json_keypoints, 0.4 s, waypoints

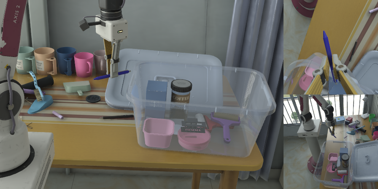R 363 -260 261, 3 -3 -100, 81 58 1, 9. Camera -799 -334 779, 89 -2 -46, 0 -100 4
{"arm": {"points": [359.6, -256.7, 380.5, 351.1, -268.0, 260.5, 374.5, -251.3, 260.6]}}

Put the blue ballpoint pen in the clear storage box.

{"arm": {"points": [337.2, -415.3, 381.1, 333.3, -429.2, 261.6, 353.0, -425.3, 262.2]}}
